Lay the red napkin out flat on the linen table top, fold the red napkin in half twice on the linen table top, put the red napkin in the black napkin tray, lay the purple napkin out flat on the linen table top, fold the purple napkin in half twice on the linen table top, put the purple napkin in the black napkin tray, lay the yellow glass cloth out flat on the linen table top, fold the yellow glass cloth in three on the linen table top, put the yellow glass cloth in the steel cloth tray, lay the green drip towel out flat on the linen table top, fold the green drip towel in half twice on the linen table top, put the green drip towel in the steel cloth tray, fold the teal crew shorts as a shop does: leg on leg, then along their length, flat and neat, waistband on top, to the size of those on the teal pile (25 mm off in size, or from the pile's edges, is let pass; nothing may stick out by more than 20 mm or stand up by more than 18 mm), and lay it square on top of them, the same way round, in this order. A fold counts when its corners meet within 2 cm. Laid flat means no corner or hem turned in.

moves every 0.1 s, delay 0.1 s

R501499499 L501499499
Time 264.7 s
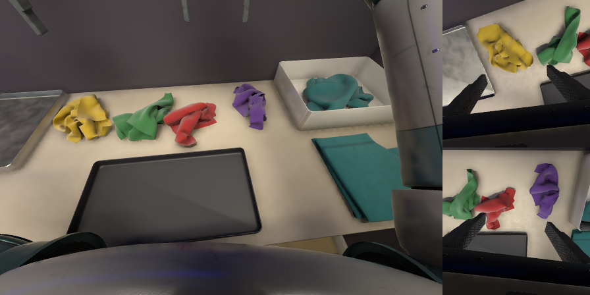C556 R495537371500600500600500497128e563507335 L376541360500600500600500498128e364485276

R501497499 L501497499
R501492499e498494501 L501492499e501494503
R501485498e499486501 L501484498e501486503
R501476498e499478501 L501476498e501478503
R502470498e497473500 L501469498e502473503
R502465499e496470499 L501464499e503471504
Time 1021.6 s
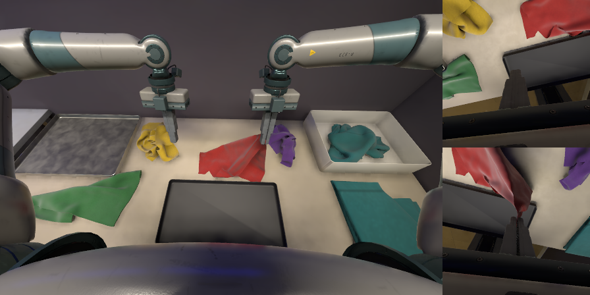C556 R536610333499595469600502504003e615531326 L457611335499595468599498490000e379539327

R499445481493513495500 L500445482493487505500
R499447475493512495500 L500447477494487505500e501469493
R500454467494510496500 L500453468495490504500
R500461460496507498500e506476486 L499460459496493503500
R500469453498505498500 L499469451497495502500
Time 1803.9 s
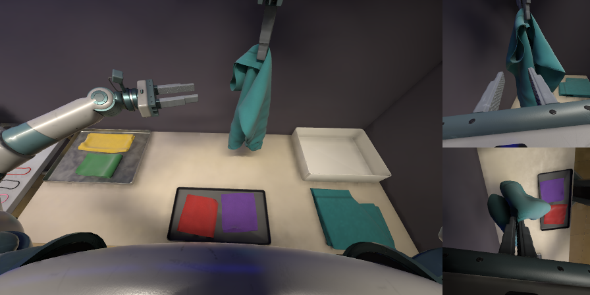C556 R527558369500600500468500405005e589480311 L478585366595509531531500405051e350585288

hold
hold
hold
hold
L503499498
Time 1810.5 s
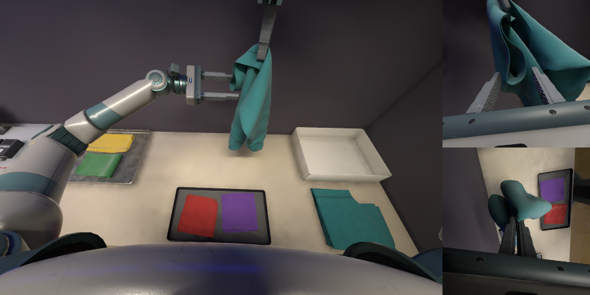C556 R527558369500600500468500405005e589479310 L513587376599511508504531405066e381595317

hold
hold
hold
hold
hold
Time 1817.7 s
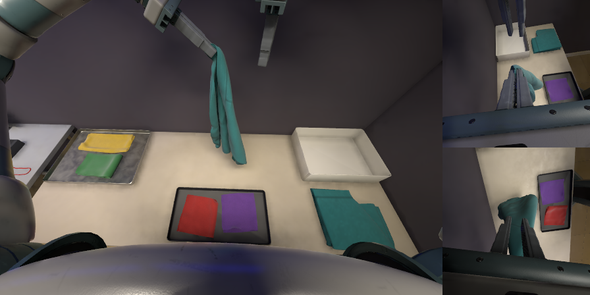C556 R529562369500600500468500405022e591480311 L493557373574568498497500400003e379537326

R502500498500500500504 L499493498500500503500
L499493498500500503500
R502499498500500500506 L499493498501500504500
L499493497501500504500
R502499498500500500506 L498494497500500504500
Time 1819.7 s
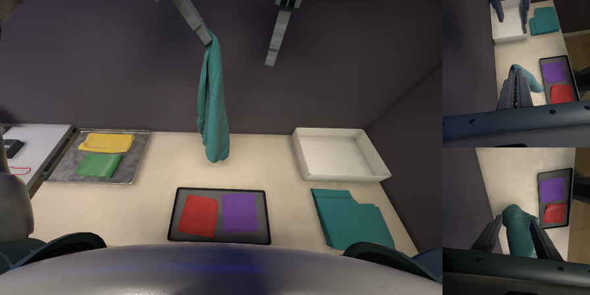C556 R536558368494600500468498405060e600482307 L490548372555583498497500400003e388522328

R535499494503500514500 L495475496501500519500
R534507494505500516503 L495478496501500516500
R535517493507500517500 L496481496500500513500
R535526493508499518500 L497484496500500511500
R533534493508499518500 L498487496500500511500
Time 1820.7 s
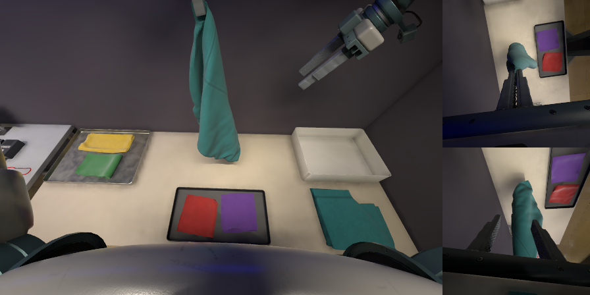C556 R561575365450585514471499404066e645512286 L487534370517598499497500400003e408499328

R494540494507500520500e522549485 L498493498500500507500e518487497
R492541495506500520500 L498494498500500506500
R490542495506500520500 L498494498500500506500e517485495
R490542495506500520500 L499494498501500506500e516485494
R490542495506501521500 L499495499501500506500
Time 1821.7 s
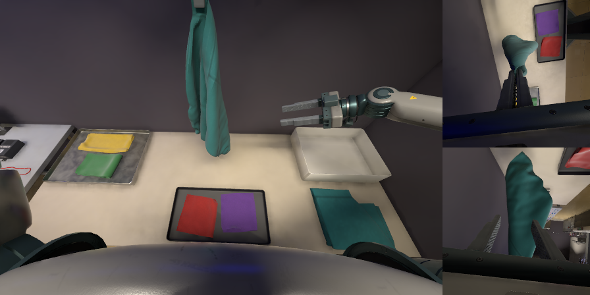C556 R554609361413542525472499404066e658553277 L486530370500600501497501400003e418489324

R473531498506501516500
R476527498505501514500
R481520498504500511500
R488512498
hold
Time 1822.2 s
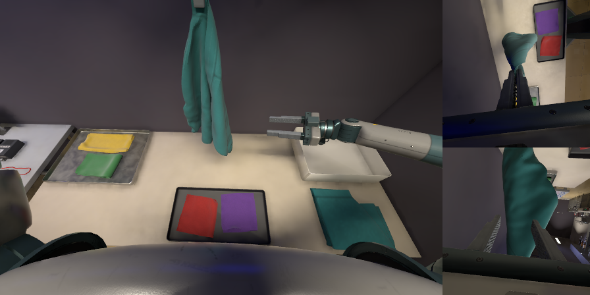C556 R545622361406520528471500404066e655573279 L486531370500600500497500400003e419489324

hold
hold
hold
hold
hold
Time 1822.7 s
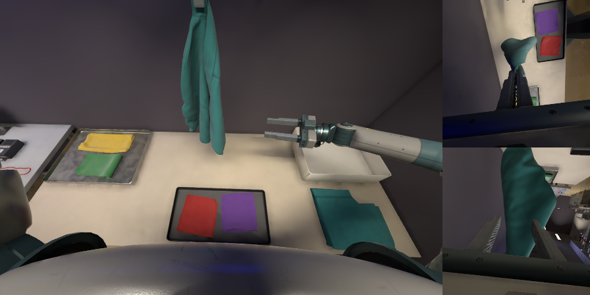C556 R544623361406518528471500404066e654575280 L486530370500600500497500400003e419489324

hold
R497499499 L497499499
hold
hold
hold
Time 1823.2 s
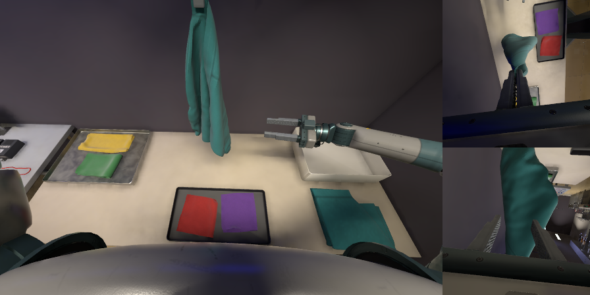C556 R544623361406518528471500404066e654575280 L486531371500600500497500400003e418489324

hold
hold
hold
hold
hold
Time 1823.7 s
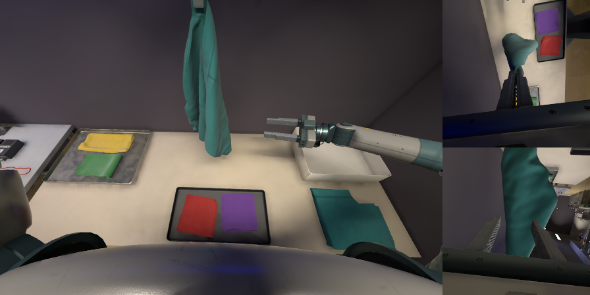C556 R543623361406518528471500404066e654576280 L486531371500600500497500400003e418489324

hold
hold
hold
hold
hold
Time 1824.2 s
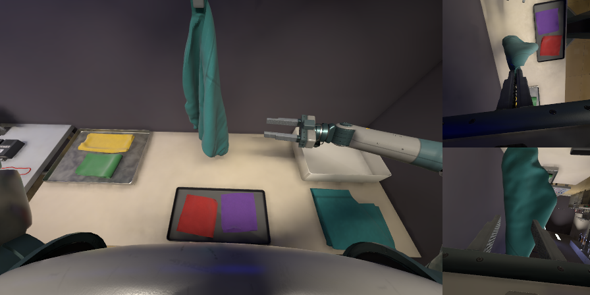C556 R543623361406518528471500404066e654576280 L486531371500600500497500400003e418489324

hold
hold
hold
hold
hold
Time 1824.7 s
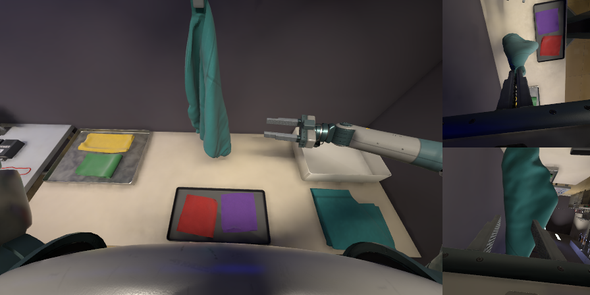C556 R543623361406518528471500404066e654576280 L486531371500600500497500400003e418489324

hold
hold
hold
hold
hold
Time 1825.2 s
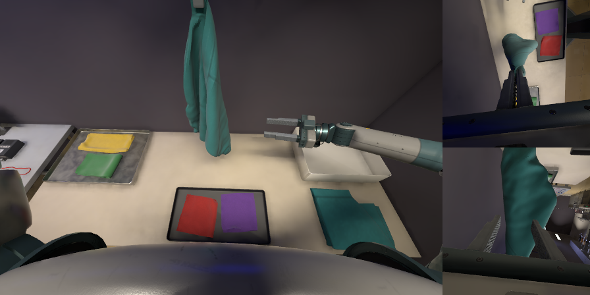C556 R543623361406518528471500404066e654576280 L486531371500600500497500400003e418489324

hold
hold
hold
hold
hold
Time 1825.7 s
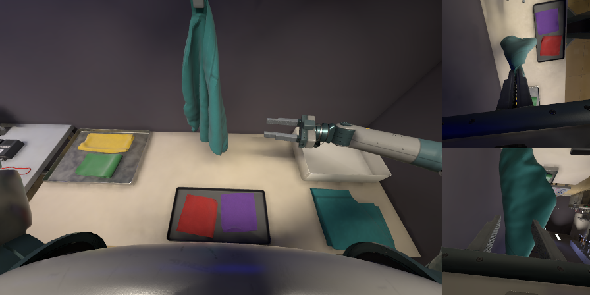C556 R543623361406518528471500404066e654576280 L486531371500600500497500400003e418489324

hold
hold
hold
hold
hold
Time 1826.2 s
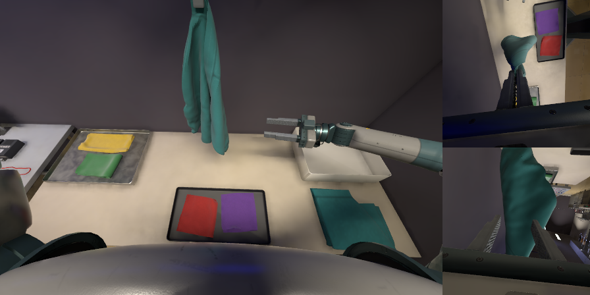C556 R543623361406518528471500404066e654576280 L486531371500600500497500400003e418489324

hold
hold
hold
hold
hold
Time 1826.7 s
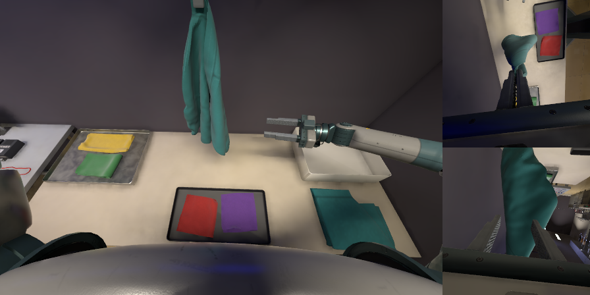C556 R543623361406518528471500404066e654576280 L486531371500600500497500400003e418489324

hold
hold
hold
hold
hold
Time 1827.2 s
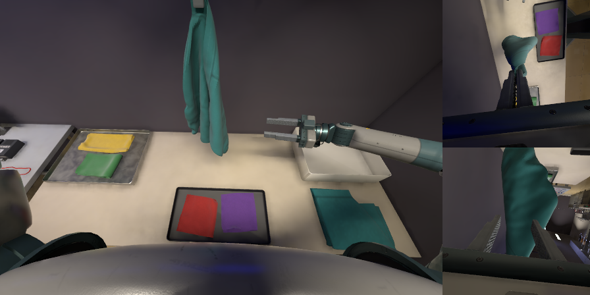C556 R543623361406518528471500404066e654576280 L486531371500600500497500400003e418489324

hold
hold
hold
hold
hold
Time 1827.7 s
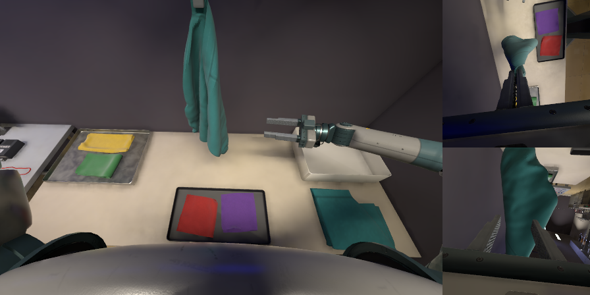C556 R543623361406518528471500404066e654576280 L486531371500600500497500400003e418489324

hold
hold
hold
hold
hold
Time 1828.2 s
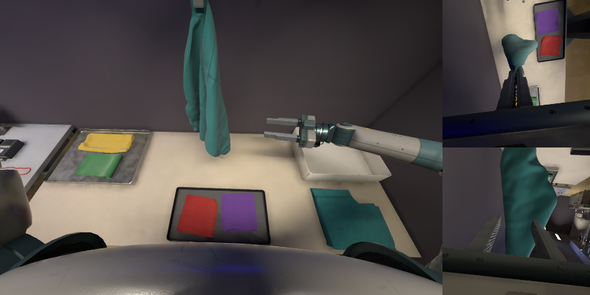C556 R543623361406518528471500404066e654576280 L486531371500600500497500400003e418489324

hold
hold
hold
hold
hold
hold
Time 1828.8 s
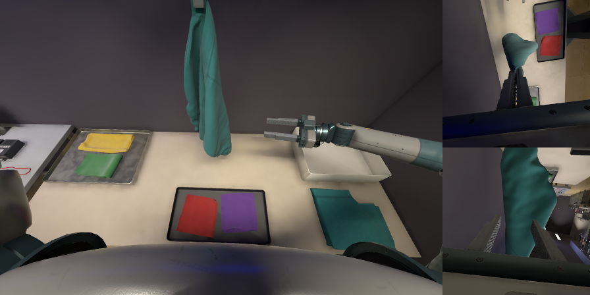C556 R543623361406518528471500404066e654576280 L486531371500600500497500400003e418489324

hold
hold
hold
hold
hold
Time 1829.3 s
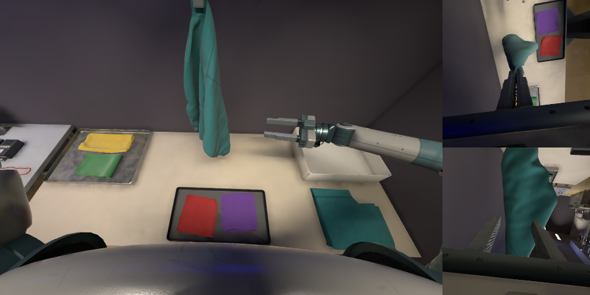C556 R543623361406518528471500404066e654576280 L486531371500600500497500400003e418489324

hold
hold
hold
hold
hold
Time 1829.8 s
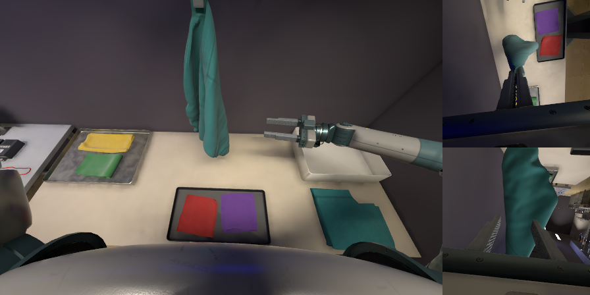C556 R543623361406518528471500404066e654576280 L486531371500600500497500400003e418489324

hold
hold
hold
hold
hold
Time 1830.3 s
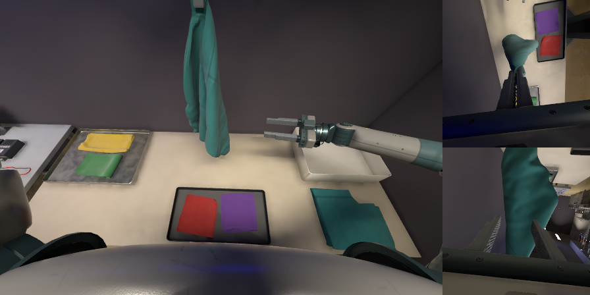C556 R543623361406518528471500404066e654576280 L486531371500600500497500400003e418489324

hold
hold
hold
hold
hold
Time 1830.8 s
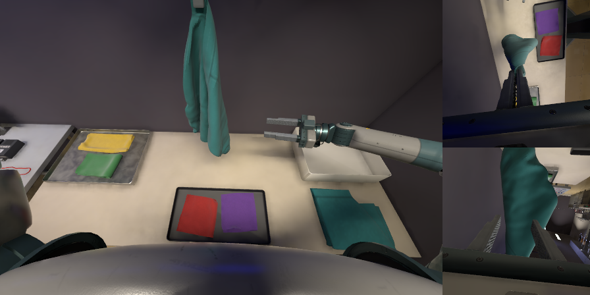C556 R543623361406518528471500404066e654576280 L486531371500600500497500400003e418489324

hold
hold
hold
hold
hold
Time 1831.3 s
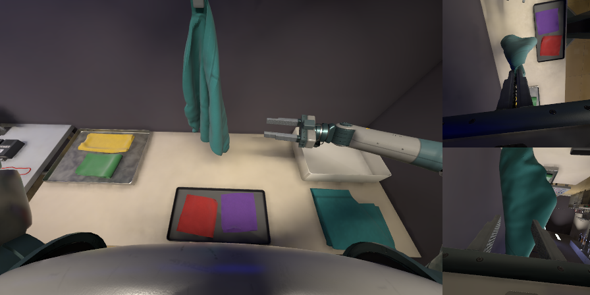C556 R543623361406518528471500404066e654576280 L486531371500600500497500400003e418489324

hold
hold
hold
hold
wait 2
R497498498500501500500 L497498498502501502500
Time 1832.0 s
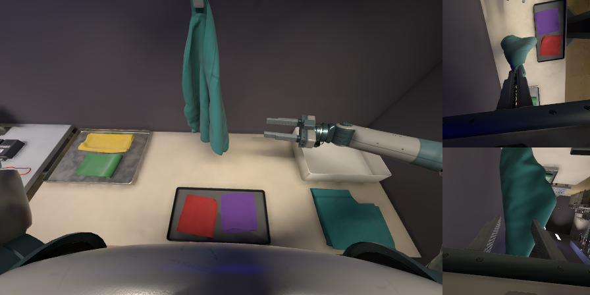C556 R543623361406518528471500404066e654576280 L486531371500600500497500400003e418489324

R496497497 L496498498504503506500
R494495496500502501500 L495499499507506511500e514486493
R493494495500503501500 L495499499509509515500e518478488
R493493494501504501500 L494499499511510517500
R493493494501504501500 L493498500512511518500e520477484
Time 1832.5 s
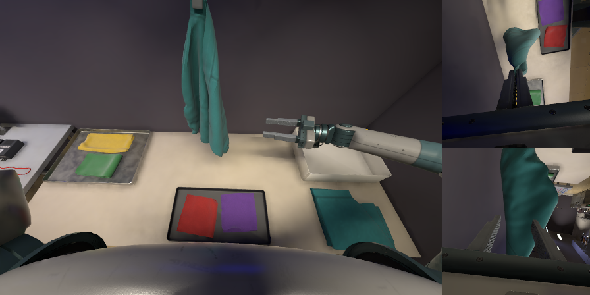C556 R542623360406517530470499405066e654576279 L485531371490599507491506401003e422485322

R492493495501504501500 L492499501512511518500e521477482
R491494495500504501500 L492498502512511518500
R491493495500504501500 L492498502512510518500
R492494495500504501500 L493498502512510518500
R492494495501504501500 L494498502511510518500e518489491
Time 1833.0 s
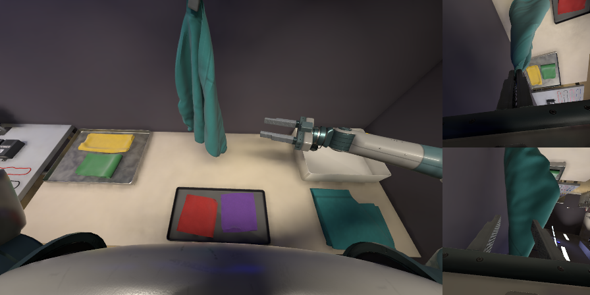C556 R539620359408516536464500407066e654577277 L482531372468591526473517405003e428476316

R492493495501504501500 L494497502511510519500
R492493495501504501500 L494497501510509520500e525486487
R492493495501503502500 L494497501509508521500e530484484
R492493494501503502500 L493497501508507522500
R492494494501503502500 L493497501508506522500
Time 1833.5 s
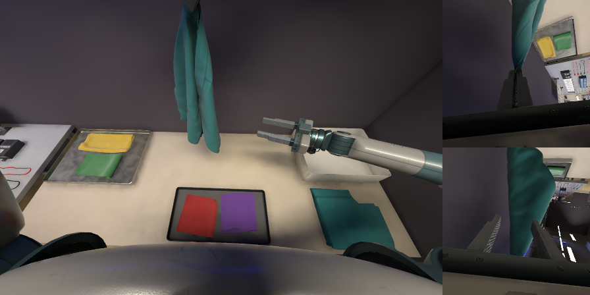C556 R537618357410514541459500409066e655580274 L480531373449574544455520413003e436471310

R491493495501503502500 L492498501507506522500e530496493
R491494496501504502500 L492498502507506522500
R490493495501503502500 L492499501508506522500
R491494494501503502500 L493499501508506522500
R492493494502503502500 L493499501508506523500
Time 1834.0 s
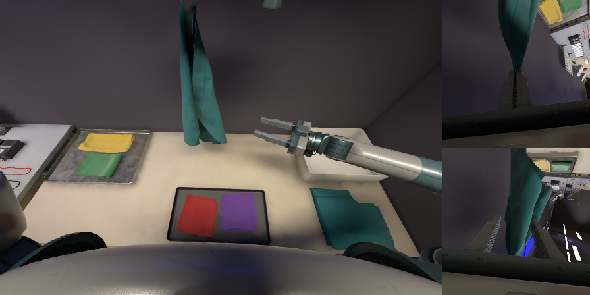C556 R533616356411511545455500411066e654585271 L478531375434551555442513419003e448468307

R493494495502504502500 L494499501507506522500
R494494496501503502500 L495499501506505519500
R495495496 L496499500505504515500
R496496497500501501500
L498499499502501505500
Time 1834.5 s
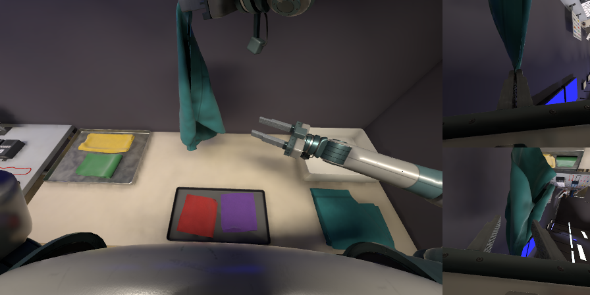C556 R531614354413508549451500413066e653590268 L476531376427525564434502425003e457469306

hold
L498498498
hold
hold
hold
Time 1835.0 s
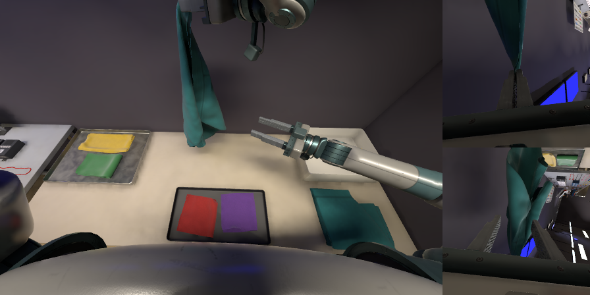C556 R531613354413507549451499413066e653591268 L476531376427521565433500425003e459469306

hold
hold
hold
hold
R499499499
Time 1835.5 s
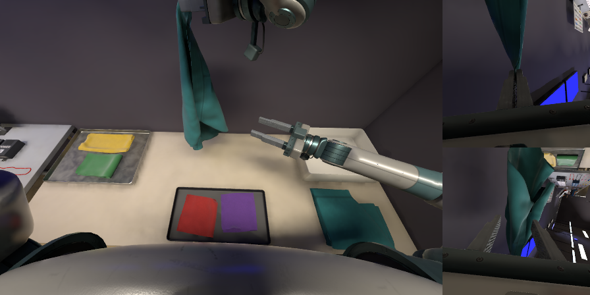C556 R531613354413507549451499413066e653591268 L476531376427521565433500425003e459469306

hold
hold
hold
hold
hold
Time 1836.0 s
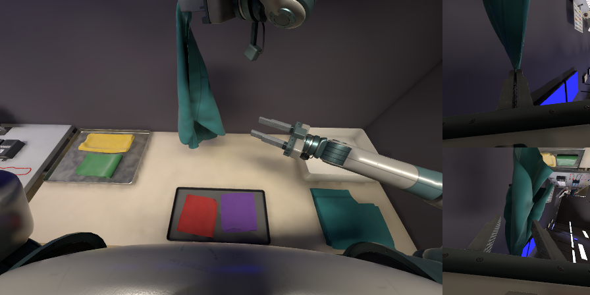C556 R531613354413507549451499413066e653591268 L476531376427521565433500425003e459469306

hold
hold
hold
hold
hold
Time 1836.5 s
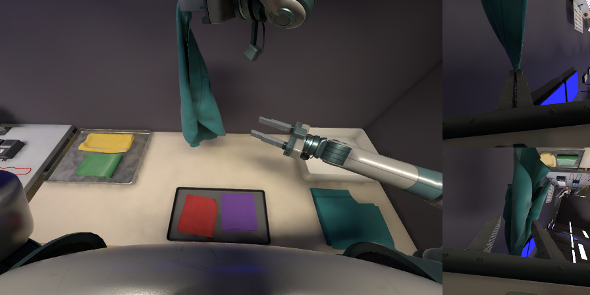C556 R531613354413507549451499413066e653591268 L476531376427521565433500425003e459469306

hold
hold
hold
hold
hold
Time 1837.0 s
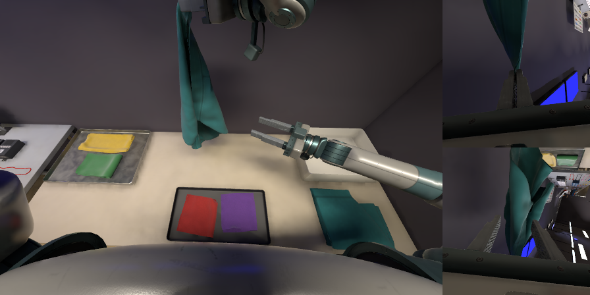C556 R531613354413507549451499413066e653591268 L476531376427521565433500425003e459469306

hold
hold
hold
hold
hold
